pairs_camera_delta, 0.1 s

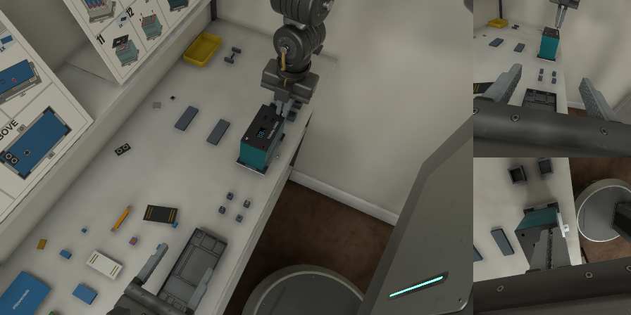R 110 -113 780, -2 51 86, 89 40 -21, 5. L -92 188 586, 45 -68 58, 89 40 -22, 84. Base. Camera 1585, 2 -51 -86

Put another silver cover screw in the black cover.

R: position x=+0 y=+1 z=+2 grip=-5 | L: position x=+0 y=+0 z=+0 | base forward=+0 left=+0 turn_left=+0.0
